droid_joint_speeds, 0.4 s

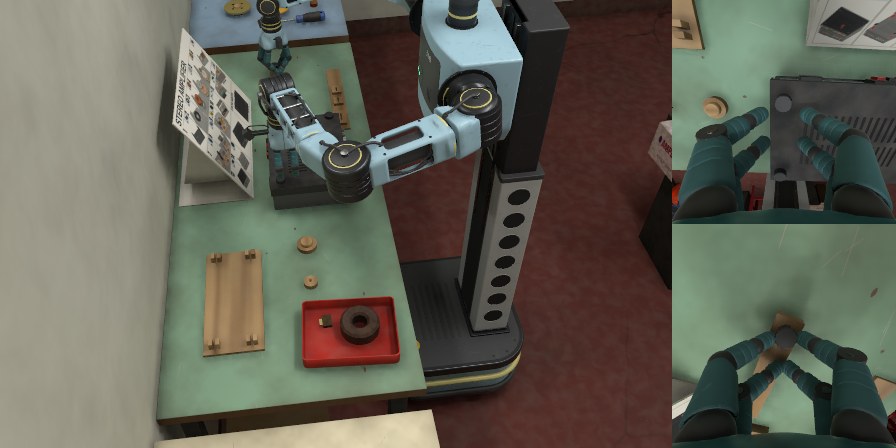R joints 61 71 -75 66 87 -74 151, 464 -547 853, 0 0 -100, -92 -39 0, 19, tips 18 -15 131, 19 20 131, -19 4 130, -19 -7 131. L joints 82 22 -86 94 82 -91 164, 456 29 952, 0 0 -100, 3 -100 0, 32, tips 19 24 131, 19 -24 131, -19 -23 131, -19 24 131. Torso joints 719. Base. Camera 428 1248 2030, -5 -68 -73, -99 11 -4

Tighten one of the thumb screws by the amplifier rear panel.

[0.00, 0.00, 0.00, 0.00, 0.00, -0.01, 0.00, 0.97, 0.000, 0.000, 0.000, 0.000, -0.001, -0.003, 0.000, 0.000, 0.000, 0.000, 0.000, 0.000, 0.00, 0.00, 0.00, 0.00, 0.00, 0.00, 0.00, 0.72, 0.000, 0.000, 0.000, 0.000, 0.000, 0.000, 0.000, 0.000, 0.000, 0.000, 0.000, 0.000, 0.000, 0.000, 0.000, 0.000]
